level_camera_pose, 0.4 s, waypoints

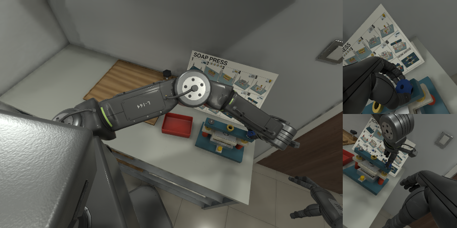R 376 503 51, -21 96 19, 31 -12 94, 81, tips 13 -10 103, 18 89 104, 3 90 105, -11 90 102, -24 88 86. L 359 581 294, 0 100 0, -21 0 -98, 24, tips 13 -22 104, 20 -59 105, 5 -59 105, -8 -33 50, -18 -33 46. Base. Camera 753, 3 83 55, 100 -4 0
R594626263479596519531488594081t500500500i500500500m500500500r500500500l500500500 L590645324500600500479500402024t500500500i500500500m500500500r500500500l500500500 B500500500

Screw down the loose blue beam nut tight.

L589645323500600500428500430010t503469487i498519494m500518493r500499498l500499498
